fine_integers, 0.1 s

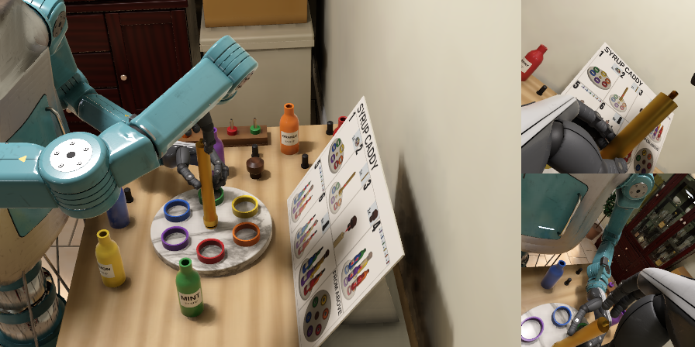R 428 79 274, 0 -1 -100, -70 71 0, 51, tips 15 14 124, 21 80 125, 4 80 125. L 416 119 134, 48 -87 -5, -88 -48 0, 19, tips 16 -31 124, 21 -65 125, 5 -66 125. Base. Camera 789 -874 1026, -20 74 -64, 97 23 -4
42790,7933,27351,11901,-29015,50,5137,1509,1377,12437,2116,8018,12535,384,8009,12542,41576,11857,13383,16153,-9562,15397,1934,1603,-3094,12369,2126,-6484,12535,488,-6571,12510,0,0,0

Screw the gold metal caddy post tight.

42061,10028,26751,12941,-28660,16,5109,1485,1430,12437,2116,7926,12535,382,7987,12541,41584,11978,13342,16169,-9538,15388,475,1818,-4832,11778,2082,-5305,12113,419,-6104,12278,-21,-6,1
